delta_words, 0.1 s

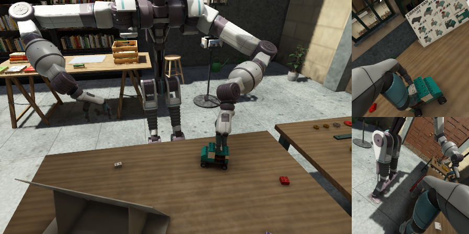R -421 579 959, 0 100 -1, 96 0 29, 59, tips 21 4 153, 21 112 154, 9 55 92. L 200 615 762, 0 100 0, 15 0 99, 16, tips 24 -33 153, 28 -83 155, 9 -55 78. Base. Camera 723, 0 52 86, 100 1 0

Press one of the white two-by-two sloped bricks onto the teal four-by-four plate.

R right 0 open 1i500500500m500500500 L left 5 up 17 tipaway 0 open 11t498510500i498491500m500501506
